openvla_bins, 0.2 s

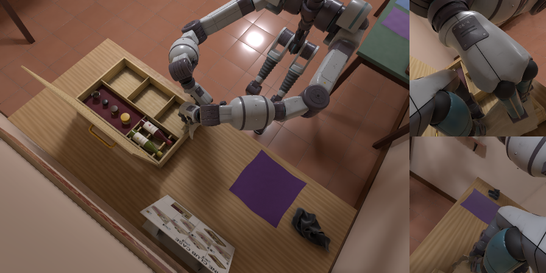R -17 -143 1328, -8 40 91, 78 60 -19, 0, tips 19 44 154, 30 61 154, 6 61 154. L -74 -81 1294, -8 40 91, 78 59 -19, 0, tips 22 -44 154, 29 -63 155, 6 -64 155. Base. Camera 2197, 8 -40 -91

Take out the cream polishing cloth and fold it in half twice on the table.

126 130 135 128 128 128 0 128 128 128 128 128 128 128 128 128 127 131 136 128 128 128 0 128 128 128 128 128 128 128 128 128 128 128 128
